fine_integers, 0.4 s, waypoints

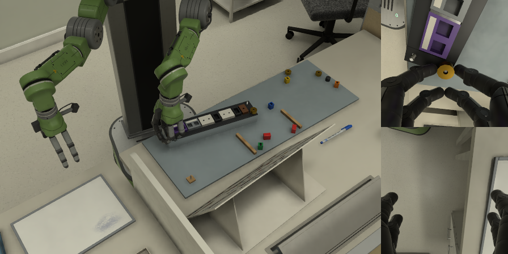R 407 -428 92, 0 0 -100, 97 25 0, 126, tips 18 -74 147, 18 74 147, -18 74 147, -18 -74 147. L 475 -103 64, 4 -13 -99, 94 33 -1, 22, tips 19 20 145, 18 -18 146, -18 -7 143, -18 8 144. Base. Camera 1370 -361 1129, -63 24 -74, 37 93 -2
40711,-42833,9178,19175,24875,45,12610,1842,-7385,14667,1842,7368,14672,-1842,7369,14672,-1842,-7367,14672,47502,-10305,6434,17487,24785,-1232,2203,1874,1992,14526,1842,-1812,14568,-1842,-728,14319,-1842,798,14370,0,0,0

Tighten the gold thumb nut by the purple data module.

40704,-42844,9180,19174,24874,30,12610,1842,-7381,14669,1842,7362,14675,-1842,7362,14675,-1842,-7362,14675,48546,-9240,6476,5164,29640,-318,2000,1775,1859,14513,1842,-1692,14571,-1842,-643,14298,-1842,759,14347,0,2,2
